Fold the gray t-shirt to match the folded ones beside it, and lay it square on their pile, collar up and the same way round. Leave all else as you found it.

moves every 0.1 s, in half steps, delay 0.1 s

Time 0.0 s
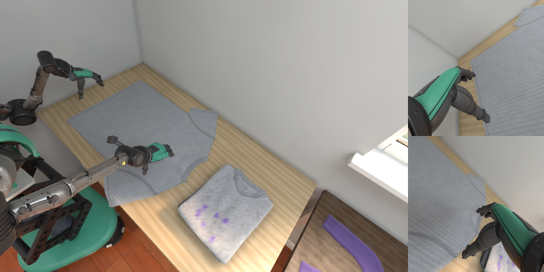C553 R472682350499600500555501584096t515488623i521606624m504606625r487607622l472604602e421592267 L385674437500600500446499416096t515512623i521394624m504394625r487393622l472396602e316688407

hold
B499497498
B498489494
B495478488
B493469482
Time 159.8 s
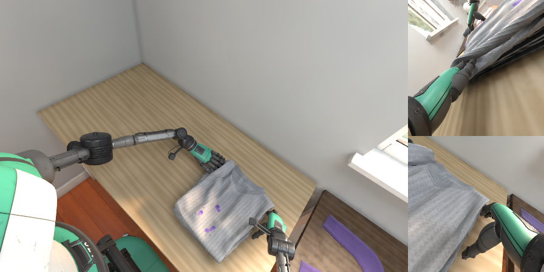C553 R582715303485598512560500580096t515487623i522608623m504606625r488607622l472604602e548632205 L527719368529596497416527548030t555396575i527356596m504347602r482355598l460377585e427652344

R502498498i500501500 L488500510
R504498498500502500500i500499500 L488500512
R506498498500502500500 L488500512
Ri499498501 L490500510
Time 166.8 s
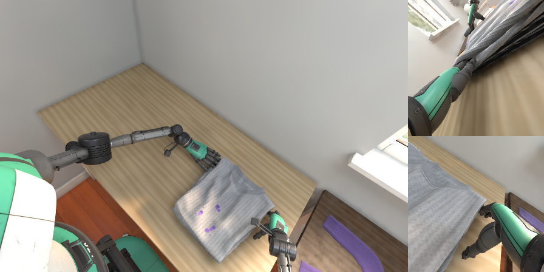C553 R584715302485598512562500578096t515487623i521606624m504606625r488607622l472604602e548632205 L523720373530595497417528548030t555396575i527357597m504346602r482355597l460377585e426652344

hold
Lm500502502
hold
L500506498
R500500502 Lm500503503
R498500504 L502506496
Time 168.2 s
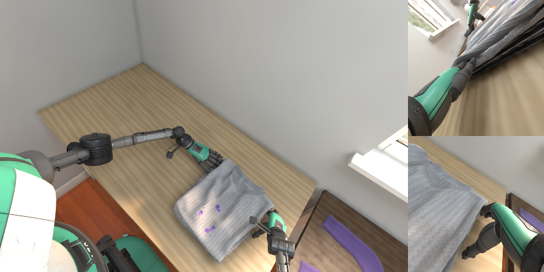C553 R583715303485598512562500578096t515487623i521606624m504606625r488607622l472604602e548632206 L526720370531595497417528547030t555396575i526357597m504346602r482355597l460377585e428653343

L510504490i501502502m501502502
L508504490
L508504492m501501500
L506506494m501501501
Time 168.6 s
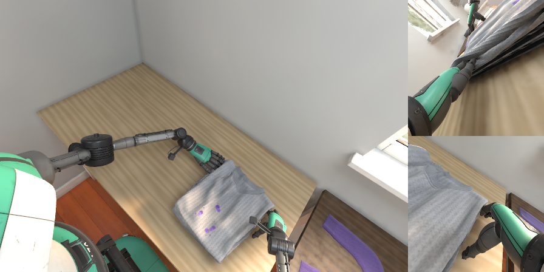C553 R583715303485598512562500578096t515487623i521606624m504606625r488607622l472604602e548632206 L528720368530595497416528547029t555396575i526357597m504347602r482355597l460377585e429653342

Li501502501
L502504496i501502501
hold
hold
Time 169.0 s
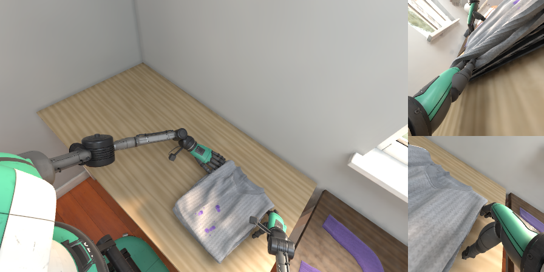C553 R583715303485598512562500578096t515487623i521606624m504606625r488607622l472604602e548632206 L528720368530595497416528547029t555396575i526357597m504347602r482355597l460377585e429653342

hold
Li501502502
hold
Li501502503
hold
hold
Li501501502m500502501
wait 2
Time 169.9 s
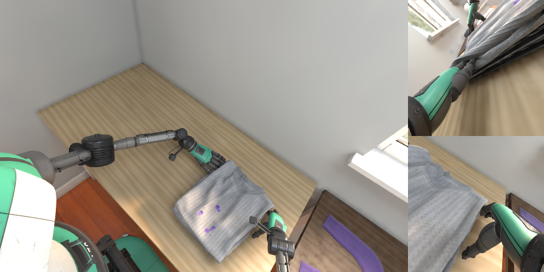C553 R583715303485598512562500578096t515487623i521606624m504606625r488607622l472604602e548632206 L528720368530595497416528547030t555396575i527356597m504347601r482355597l460377585e429653342

hold
Lm501502502
Lm501502503
hold
hold
Li501502502
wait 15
Li501502501
Lm501501503
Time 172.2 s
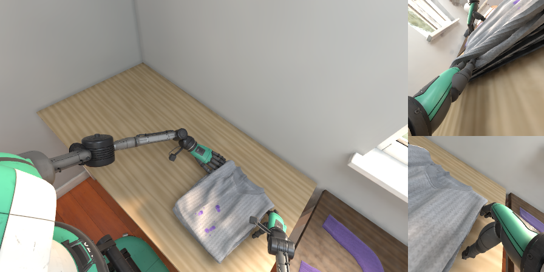C553 R583715303485598512562500578096t515487623i521606624m504606625r488607622l472604602e548632206 L528720368530595497416528547030t555396575i527357597m504347602r482355597l460377585e429653342

hold
hold
Li501502503
hold
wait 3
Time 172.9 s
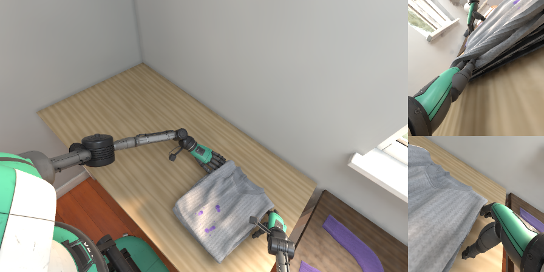C553 R583715303485598512562500578096t515487623i521606624m504606625r488607622l472604602e548632206 L528720368530595497416528547030t555396575i527357597m505346602r482355597l460377585e429653342

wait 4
Lm500502502
Li500501502
hold
L500504498
L500500498
L500498498
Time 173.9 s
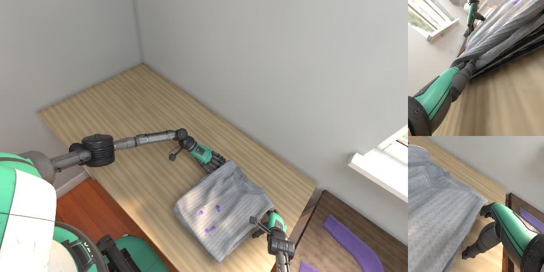C553 R583715303485598512562500578096t515487623i521606624m504606625r488607622l472604602e548632206 L528720368530595497416528547030t555396575i527356597m504347602r482355597l460377585e429653342

L500496500m501502502
L500494502
L498492504i501501500
L494492508
